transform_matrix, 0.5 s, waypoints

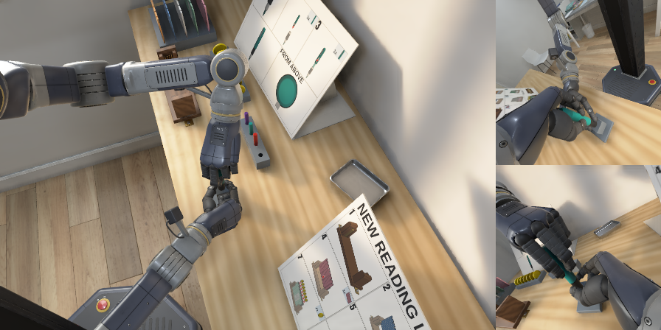R 404 269 849, -7 94 -34, 100 7 0, 3, tips 16 34 124, 16 60 126, 6 45 63, -10 43 56, -22 42 51. L 404 273 902, 0 0 -100, 32 95 0, 6, tips 17 -38 123, 23 -57 124, 5 -61 125, -10 -41 63, -21 -39 57. Base. Camera 484 -205 1666, -1 54 -84, 100 -7 -6
right matrix: -0.022 0.997 -0.068 0.404 0.342 0.071 0.937 0.269 0.939 -0.003 -0.343 0.849; gripper: 0.003; thumb: 0.016 0.034 0.124; index: 0.016 0.060 0.126; middle: 0.006 0.045 0.063; ring: -0.010 0.043 0.056; little: -0.022 0.042 0.051
left matrix: -0.946 0.323 -0.002 0.404 0.323 0.946 0.001 0.273 0.002 0.000 -1.000 0.902; gripper: 0.006; thumb: 0.017 -0.038 0.123; index: 0.023 -0.057 0.124; middle: 0.005 -0.061 0.125; ring: -0.010 -0.041 0.063; little: -0.021 -0.039 0.057
base: 0.000 0.000 0.000

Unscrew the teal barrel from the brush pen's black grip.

right matrix: -0.021 0.997 -0.068 0.404 0.344 0.072 0.936 0.269 0.939 -0.003 -0.344 0.848; gripper: 0.000; thumb: 0.020 0.064 0.111; index: 0.022 0.029 0.111; ring: -0.010 0.043 0.055; little: -0.021 0.041 0.051
left matrix: -0.908 -0.419 -0.002 0.404 -0.419 0.908 0.003 0.273 0.000 0.003 -1.000 0.902; gripper: 0.000; thumb: 0.015 -0.048 0.119; index: 0.022 -0.054 0.122; middle: 0.006 -0.052 0.121; ring: -0.010 -0.041 0.058; little: -0.021 -0.039 0.054
